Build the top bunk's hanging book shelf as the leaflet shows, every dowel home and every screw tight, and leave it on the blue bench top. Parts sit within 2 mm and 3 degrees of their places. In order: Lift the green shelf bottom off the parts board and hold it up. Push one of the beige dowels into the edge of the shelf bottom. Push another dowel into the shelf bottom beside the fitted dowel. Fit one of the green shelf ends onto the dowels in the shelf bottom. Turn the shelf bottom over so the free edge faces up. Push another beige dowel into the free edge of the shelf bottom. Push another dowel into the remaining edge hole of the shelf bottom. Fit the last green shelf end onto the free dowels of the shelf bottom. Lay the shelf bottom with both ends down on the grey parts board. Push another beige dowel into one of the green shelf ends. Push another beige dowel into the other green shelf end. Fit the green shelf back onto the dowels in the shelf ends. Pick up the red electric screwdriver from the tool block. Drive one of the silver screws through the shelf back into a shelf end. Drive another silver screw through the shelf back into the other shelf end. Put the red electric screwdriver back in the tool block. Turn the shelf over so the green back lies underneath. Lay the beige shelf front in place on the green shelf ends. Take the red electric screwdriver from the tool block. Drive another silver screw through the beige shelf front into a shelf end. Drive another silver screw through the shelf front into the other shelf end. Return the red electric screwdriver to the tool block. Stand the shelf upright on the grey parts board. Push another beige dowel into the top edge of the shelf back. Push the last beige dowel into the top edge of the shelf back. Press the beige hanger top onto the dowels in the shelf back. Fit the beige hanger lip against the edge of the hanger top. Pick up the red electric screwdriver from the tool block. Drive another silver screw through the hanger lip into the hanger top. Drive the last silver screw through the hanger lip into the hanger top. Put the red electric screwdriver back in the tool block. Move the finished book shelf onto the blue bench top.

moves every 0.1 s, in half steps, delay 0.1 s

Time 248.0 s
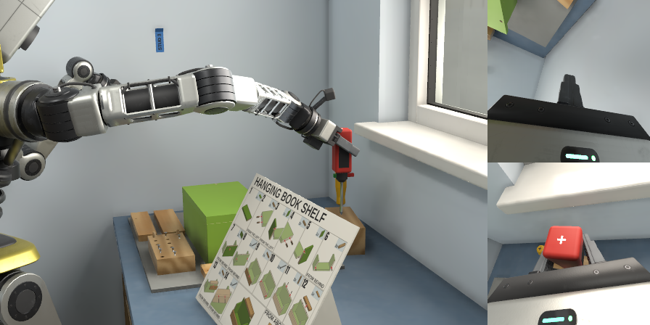C513 R562588666574557536544500410050e485540586 L419578743556570545437502577000e351598702

R431454428500478500500
R429454429500476500500
R429456429500476500500
R432456429500478500500
R432454429500478500500
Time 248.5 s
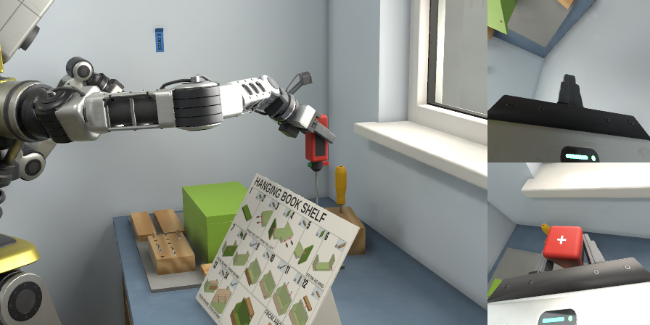C513 R543576646565557550561500421050e477547553 L419578743556570545437502577000e351598702

R429454429500476500500
R431454428500476500500e448566431
R434456431500478500500e450566446
R443464444500482500500
R459474459499486501500
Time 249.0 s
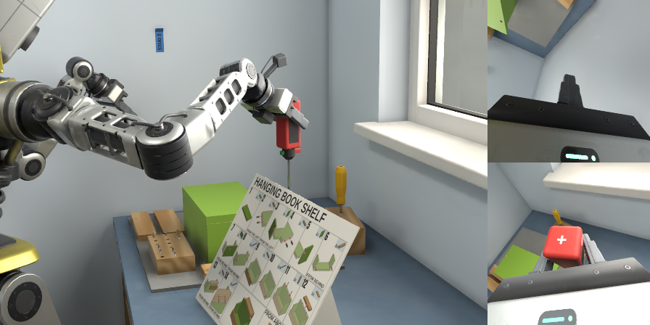C513 R525564628554557562575500434050e464562536 L419578743556570545437502577000e351599702

R480486478
R493496493
hold
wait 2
R500498503 B500500499
L501500499 B500500498
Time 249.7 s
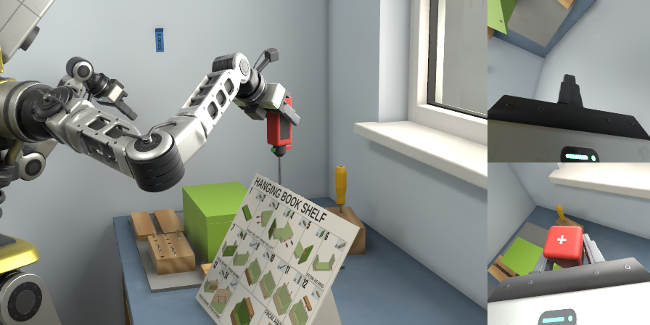C513 R523563625552557563577500437050e462564535 L419578743556570545437502577000e351599702

R500498503500498500500 L504500499 B500500497
R498498504 L506500497500502500500 B500500495
R498498507 L506500497 B500500494
R498498510500498500500 L504500496 B500500493
R498498513 L503500497 B500500491
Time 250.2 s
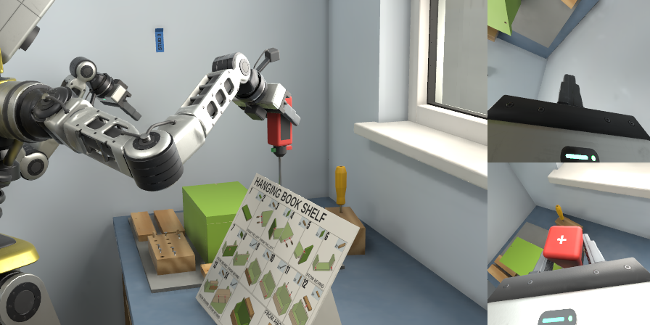C513 R523563624552557563577500436050e462563534 L423578741557570543439502579000e353598702

R498498515500498500500 L506500497500502500500 B500500490
R496498517501496499500 L506500497 B500500489
R498498521500496500500 L504500496 B500500488
R498498524500496500500 L504498496 B500500486
R496498528500494500500 L506498497500502500500 B500500485
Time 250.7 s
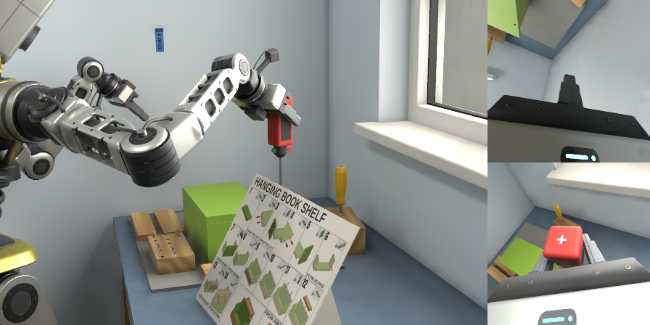C513 R523563622553557562576500435050e461560531 L430578738559570540443501582000e358598702

R496500528500494500500 L504500499 B500500484
R496498531500494500500 L503500497 B500500483
R496498534500494500500 L503500497 B500500482
R496498537500494500500 L503500497 B500500481
R496498539500494500500 L504500499500502500500 B500500480
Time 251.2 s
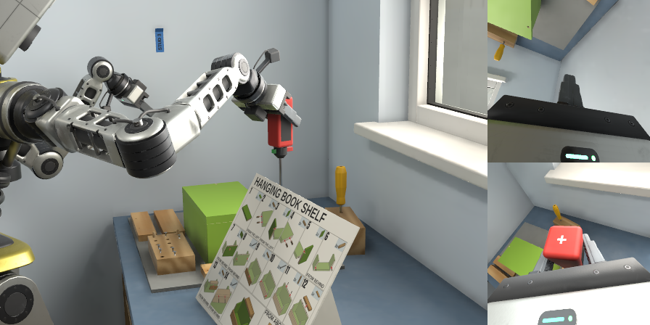C513 R523563620554557562576500435050e459556528 L439578732562570535449501586000e365598701

R495498542500492500500 L504500499 B500500479
R495498542500492500500 L503500497 B500500479
R495498545501492499500 B500500478
R495498548500492500500 L501500499 B500500478
R495498548500492500500 L501500499 B500500477
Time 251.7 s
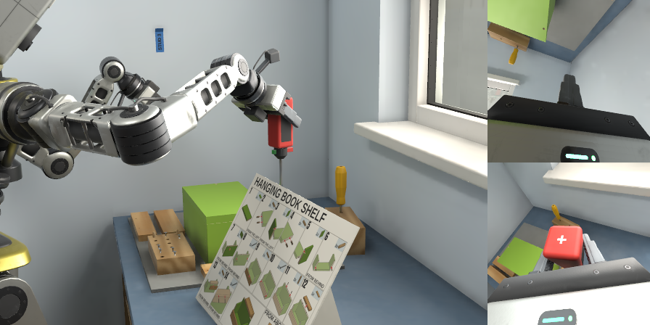C513 R523563619554557562575500434050e458549525 L449578724565570530457501590000e372598700

R495498548500492500500 L503500497 B500500476
R495498548500492500500 L503498497500502500500 B500500476
R495498551500490500500e523470531 B500500476
R495498554500490500500e521468529 L500500500 B500500475
R495496554501490499500 B500500475
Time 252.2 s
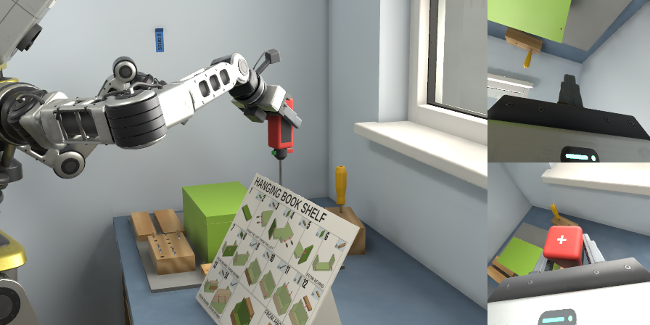C513 R523563618554557561575500433050e457542523 L460578715568570523466501594000e381597699

R495498554500490500500 B500500475
R496498555500490500500 B500500475
R495498556500490500500 B500500475
R493498555500490500500 B500500475
R493496555500490500500 B500500475
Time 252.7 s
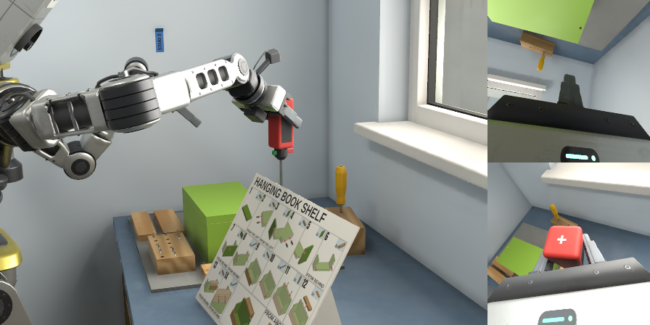C513 R523563617554558561575500433050e455536523 L470578705569570517475501597000e389597696

R496498555501492499500 B500500476
R496498555500490497500 B500500476
R495498554499490499500e520478536 L499500501 B500500477
R495496554500490500500 B500500477
R495496554500492500500 L497500503 B500500478
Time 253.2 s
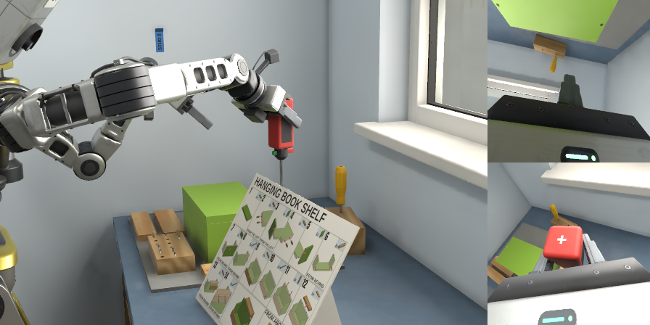C513 R523563618555557561575500433050e453532524 L478578695571570510484501599000e396597693

R495500551500492500500 B500500478
R495498548500492500500 L499500501 B500500479
R497498547500492500500 L499500501500498500500 B500500479
R497498547500492500500 L497500503 B500500480
R494498546500492500500 L497500503 B500500482
